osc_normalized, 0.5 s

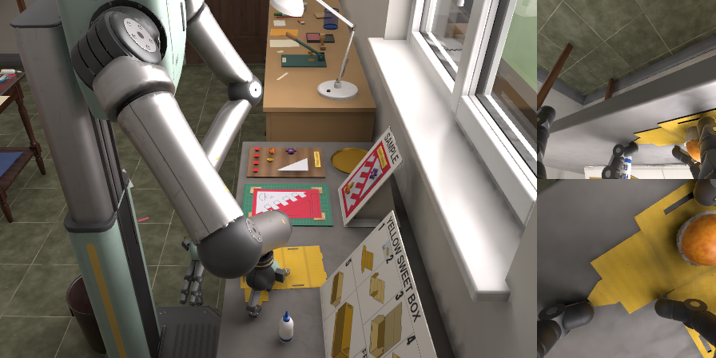R 298 -164 4, 3 6 -100, 43 90 7, 50, tips 0 -37 130, 23 100 131, 0 31 130, -23 100 131. L 190 -125 21, 33 -42 -84, 72 69 -6, 126, tips 0 77 145, 23 -103 129, 0 -74 147, -23 -103 129. Base. Camera 294 -985 963, 2 81 -58, 100 -3 -1

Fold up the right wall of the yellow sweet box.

[-0.003, -0.001, 0.006, 0.000, 0.000, 0.000, 0.45, 0.000, 0.015, -0.010, 0.000, -0.004, 0.009, 0.000, 0.000, 0.000, 0.000, -0.004, 0.009, 0.000, 0.000, 0.000, 0.000, 0.000, 0.000, -0.88, 0.000, 0.000, 0.000, 0.000, 0.000, 0.000, 0.000, 0.000, 0.000, 0.000, 0.000, 0.000, 0.000, 0.000, 0.000]
